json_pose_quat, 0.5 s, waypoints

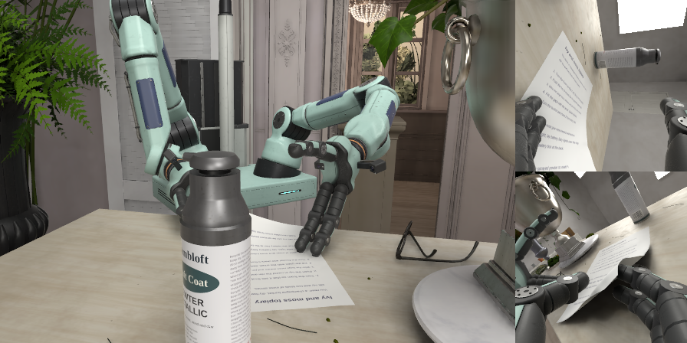R 623 -342 60, 98 9 -17, -4 -77 -63, 32, tips 0 -28 176, 15 27 178, -15 27 178. L 781 -266 101, 38 -88 -27, 10 -25 96, 152, tips 0 92 177, 15 -91 178, -15 -90 178. Camera 1300 -670 294, -84 50 -22, 52 86 0
{"right": {"position": [0.623, -0.342, 0.060], "rotation": [0.247, -0.730, 0.229, -0.595], "gripper": 0.032, "thumb": [0.000, -0.028, 0.176], "index": [0.015, 0.027, 0.178], "middle": [-0.015, 0.027, 0.178]}, "left": {"position": [0.781, -0.266, 0.101], "rotation": [0.590, 0.782, 0.159, 0.125], "gripper": 0.152, "thumb": [0.000, 0.092, 0.177], "index": [0.015, -0.091, 0.178], "middle": [-0.015, -0.090, 0.178]}}

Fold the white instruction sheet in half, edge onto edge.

{"right": {"position": [0.623, -0.345, 0.060], "rotation": [0.236, -0.726, 0.231, -0.603], "gripper": 0.010, "thumb": [0.000, -0.013, 0.173], "index": [0.015, 0.014, 0.176], "middle": [-0.015, 0.015, 0.176]}, "left": {"position": [0.782, -0.267, 0.099], "rotation": [0.591, 0.781, 0.158, 0.125], "index": [0.015, -0.093, 0.178], "middle": [-0.015, -0.095, 0.176]}}
